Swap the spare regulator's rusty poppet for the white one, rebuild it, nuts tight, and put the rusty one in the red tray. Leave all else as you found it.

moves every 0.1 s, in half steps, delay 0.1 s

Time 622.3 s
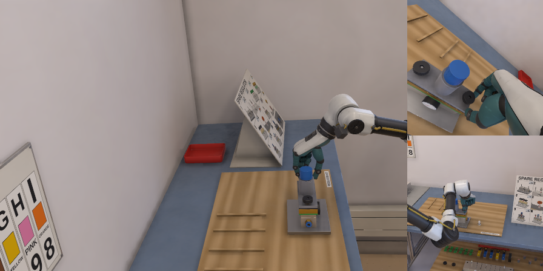C523 R559665547500600500401500514016t515528624i514574626m507543575r490540566l479539559e659640534

R467496480i501491499
R475494526
R503496550i500499500
R528496547i500501500
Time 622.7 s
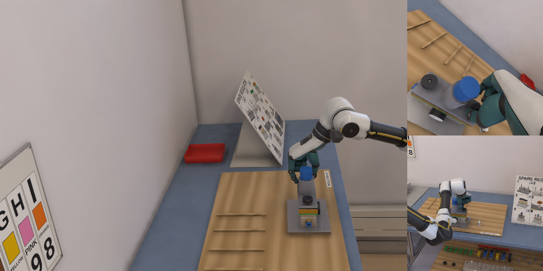C523 R553665545500600499401500514016t520524625i515565625m507543575r490540566l479539559e654639532

R537496512t494505499i500501500
R527496470t496505499
R502496443t499501500
R478496444t499500500i501494499
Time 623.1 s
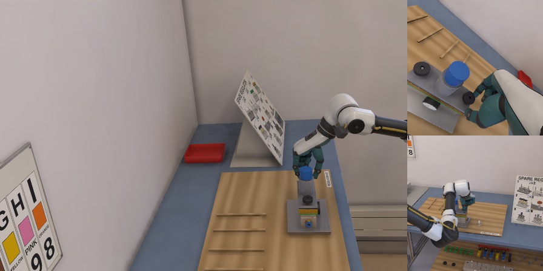C523 R558665546499600500401499514016t515528624i514574626m507543575r490540566l479539559e659640534

R468496484i502490499
R474496529i500497500
R502500553
R526500548i500501500
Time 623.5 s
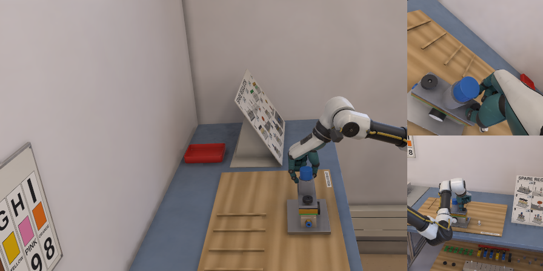C523 R553665544500600499401500514015t520524625i515565626m507543575r490540566l479539559e654639532

R536502515t494504499
R527498470t496504499
R502496443t499501500
R478496444i501495499
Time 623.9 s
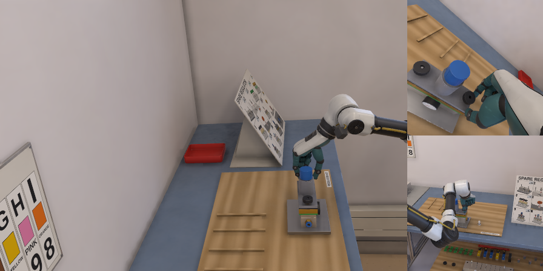C523 R558666545500600500401500514016t515527624i514574626m507543575r490540566l479539559e659640534

R468496481i501491499
R475496526i500497499
R501498552
R524496549i500501500
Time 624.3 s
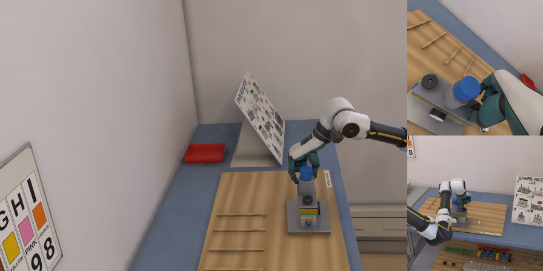C523 R553665544500600499401500514015t520524625i515565625m507543575r490540566l479539559e654639532

R535500516t494504499
R526500471t496505499
R501498444t499501499
R479498446
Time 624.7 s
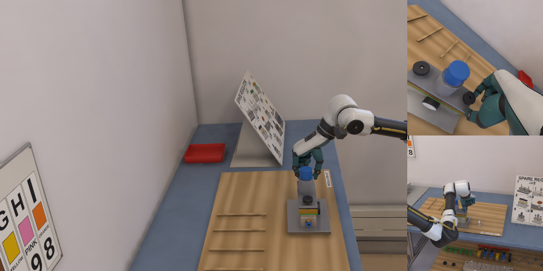C523 R558666546499600500401499514016t515527624i514573626m507543575r490540566l479539559e658640534

R471498484i501492499
R477496530i500497500
R504496555i500499500
R525496554t498502500
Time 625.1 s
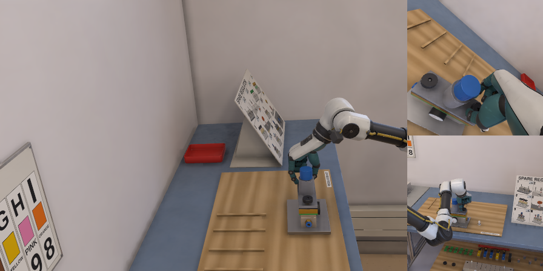C523 R553666545500600499401500514016t520523625i515566625m507543575r490540566l479539559e654639532

R526496538t494506500
Rt497504500
Rt499501500
hold
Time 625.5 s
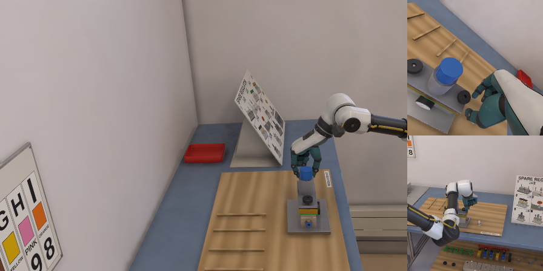C523 R557666552500600499401500514012t515528624i515566625m507543575r490540566l479539559e658637537

hold
hold
R513498478
R519498456
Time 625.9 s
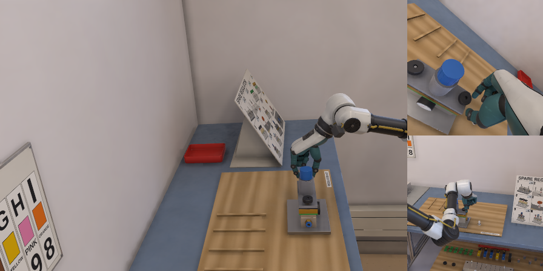C523 R557666551500600500401500514012t515528624i515566625m507543575r490540566l479539559e659637537

R502498443
R479498448
R468496484i501491499
R470494527
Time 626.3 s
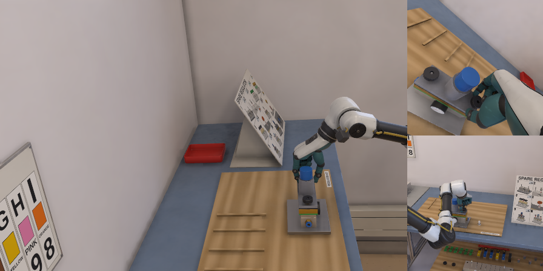C523 R555666542500600499401500514013t515528624i515567626m507543575r490540566l479539559e654642530

R498496551i500499500
R524496549i500501500
R535498516t494507499
R528498471t496505499
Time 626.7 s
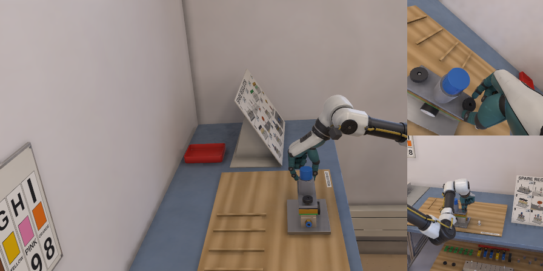C523 R556666550500600500401500514014t516525625i515566625m507543575r490540566l479539559e658637537

R504496445t499501500
R479494446
R470494483i502492499
R474494529
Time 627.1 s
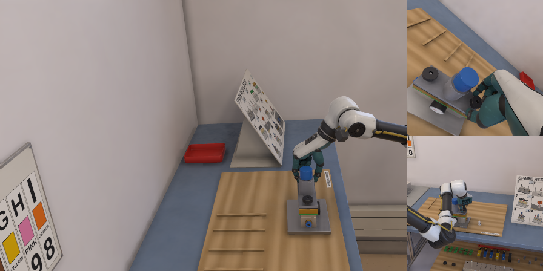C523 R555666542500600499401500514013t514528624i515568626m507543575r490540566l479539559e654641530

R500496553i500499500
R523496548
R532498513t494507499
R526498468t497505499
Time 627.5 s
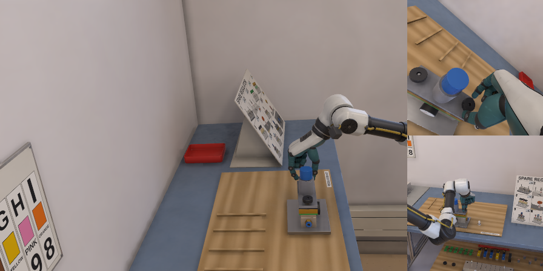C523 R557665550500600500401500514013t515526625i515566626m506543575r490540566l479539559e658637537

R503496440t500501500
R478496444
R468498481i501493499
R477498530
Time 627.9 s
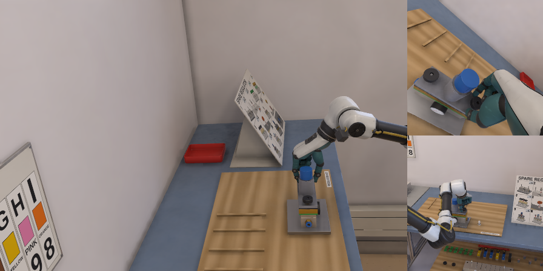C523 R555665541500600500401500514013t515527625i515567626m506543575r490540566l479539559e654642529

R502500553
R527498550i500500499
R536500515t494505499i500501500
R527498470t495505498i500501500
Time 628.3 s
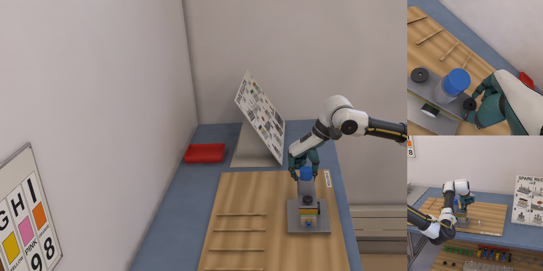C523 R556666550500600500401500514014t517525625i515566625m507543575r490540566l479539559e658637537

R502498443t498501499
R476498445i501495500
R467498482i501492499
R475496526
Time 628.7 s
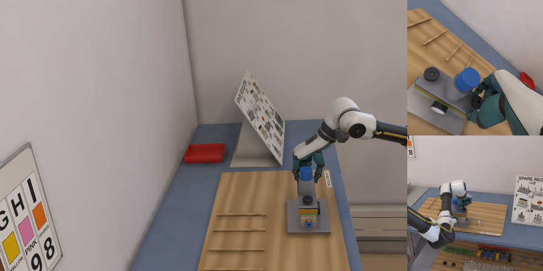C523 R555666541500600499401500514013t515528624i515567626m507543575r490540566l479539559e654642529

R504496552i500499500
R529494548i500501500
R536494515t495507499
R526496468
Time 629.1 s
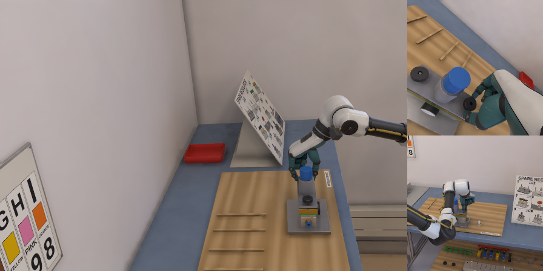C523 R557666550500600500401500514014t515526624i515566625m507543575r490540566l479539559e658637537

R501496442t500501500
R479498446
R469498486i501492499
R474498529i500497500
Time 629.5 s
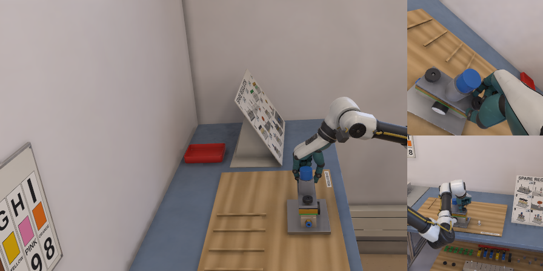C523 R555666541500600500401500514013t515528624i515567625m507543575r490540566l479539559e654642529

R501498552i500499500
R523496548t498495500i500507500
R521496514t493498499
R505496474t498498500
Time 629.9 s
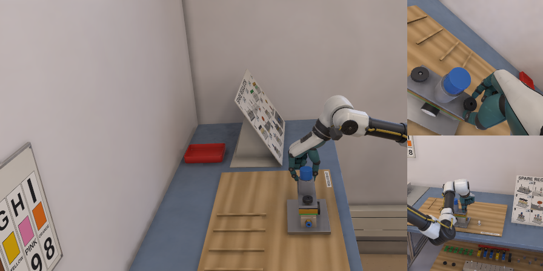C523 R556666550500600500401500514018t516523625i515569625m506543575r490540566l479539559e657638535

R496496465
hold
hold
R503498500
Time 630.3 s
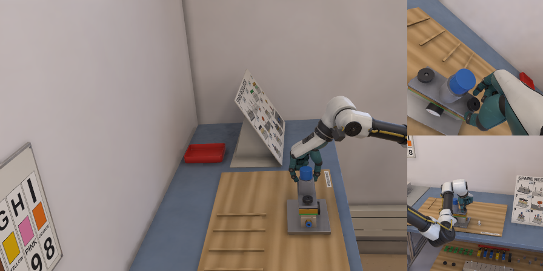C523 R555666545500600500401500514022t514521625i515573625m506543575r490540566l479539559e656640533

hold
R503496498
R503496498t501507500i500490500
R506494501500502500500
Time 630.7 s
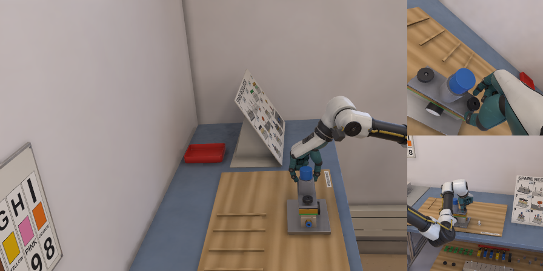C523 R556666545500600500401500514022t514521625i515572625m506543575r490540566l479539559e656640533

R505496504t500507500i499495500
Rt500503500i500499500
Rt500506498i501493498m500500499r500500499l500500499
Rt501512496i502486496m500500497r500500497l500500498
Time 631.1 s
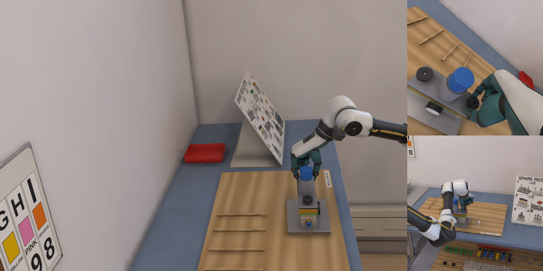C523 R556666546500600499401500515012t515528625i515566626m506543575r490540566l479539559e657639533

R502494499t501516495i503482494l501500497
R503490500m500500497r500500497
R503486500i503482494m500500497r500500497l501501497
R503484500m500500497r500500497
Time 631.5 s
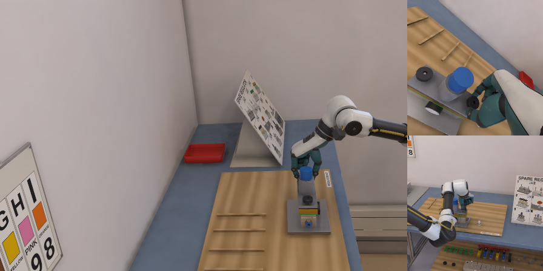C523 R556665546500600499401500515009t515530624i516564625m507543571r490540563l479539556e657639534

R502484499m500500497r500500497l500500498
R503482498m500500497r500500497l500500498
R503486498
R502490499t502516495m500500497r500501498l500501498
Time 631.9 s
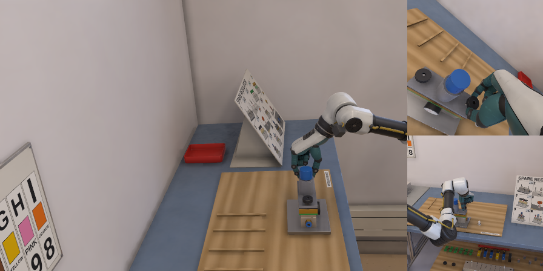C523 R556662546500600500401500515010t515529624i516564625m507543567r490540559l479540553e656638535

hold
Rm500500497
Rm500501498r499501499l500501499
R503492498
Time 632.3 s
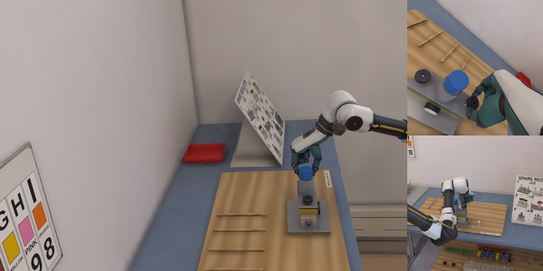C523 R556662546500600499401500515010t515529624i516564625m507544564r490541557l479541552e656638535

R503486498
R513484510m500501499r500501499
R531486532
R551502552
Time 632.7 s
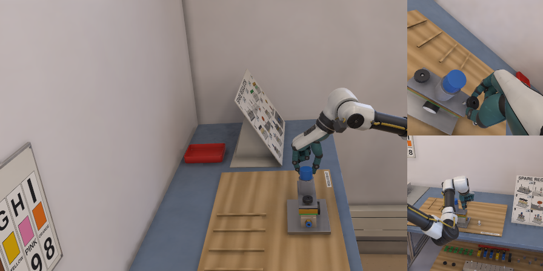C523 R559660549500600500401500515010t515529624i516564625m507545563r490542556l478541551e660635540

R561522564
R550552553
R528582527
R509598506
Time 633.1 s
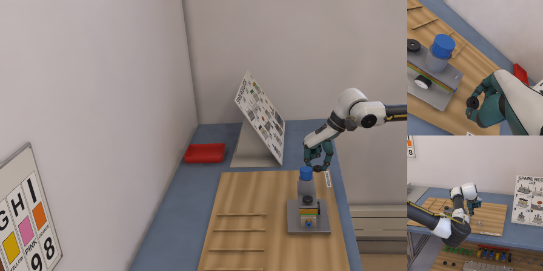C523 R569670560500600499401500515010t515529624i516564625m507545562r490542556l478541551e673626550

R502592496
R502572496t503516495i501483495r500501499
R503548498
R503526500
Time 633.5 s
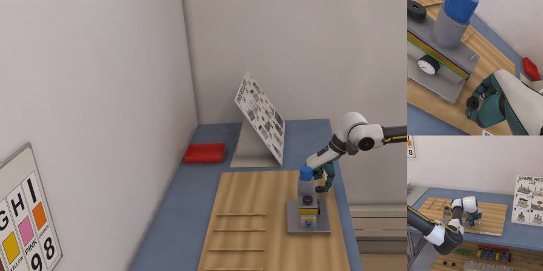C523 R569686559500600499401500515010t516530624i515564625m507545562r490543556l478541551e672636542

hold
R500500497
hold
hold
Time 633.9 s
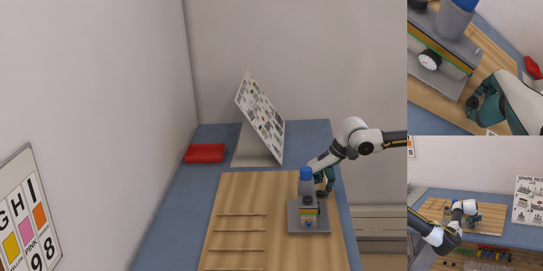C523 R569688559500600499401500515010t517530624i515564626m507545562r490543556l478541551e672637541

Rt500508498i501491498
Rt499500500i500499500
Rt500498500i500502500
Rt500496500i500504500
